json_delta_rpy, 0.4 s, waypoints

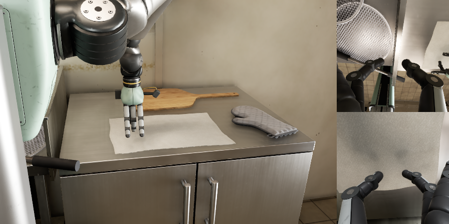R 458 -346 53, 1 -1 -100, -100 6 -1, 36, tips 0 -28 145, 23 99 132, 0 25 146, -23 99 132. L 557 -53 280, 0 0 -100, 0 -100 0, 33, tips 0 27 145, 23 -102 130, 0 -24 146, -23 -102 130. Camera -601 -224 521, 91 -21 -37, -22 -97 2

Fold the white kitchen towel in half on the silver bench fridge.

{"right": {"position": {"x": -0.1, "y": 4.3, "z": -5.4}, "rotation": {"roll": 0.2, "pitch": -0.2, "yaw": 2.9}, "thumb": {"thumb_x": 0.0, "thumb_y": 0.1, "thumb_z": 0.1}, "index": {"index_x": 0.0, "index_y": 2.7, "index_z": -1.8}, "middle": {"middle_x": 0.0, "middle_y": 1.0, "middle_z": 0.3}, "ring": {"ring_x": 0.0, "ring_y": 3.1, "ring_z": -3.3}}, "left": {"position": {"x": -0.4, "y": -0.1, "z": 0.2}, "rotation": {"roll": -0.1, "pitch": 0.0, "yaw": 0.0}, "grip": 0.28, "thumb": {"thumb_x": 0.0, "thumb_y": 1.3, "thumb_z": 0.5}, "index": {"index_x": 0.0, "index_y": -0.8, "index_z": -0.8}, "middle": {"middle_x": 0.0, "middle_y": -1.2, "middle_z": 0.3}, "ring": {"ring_x": 0.0, "ring_y": -0.8, "ring_z": -0.8}}}
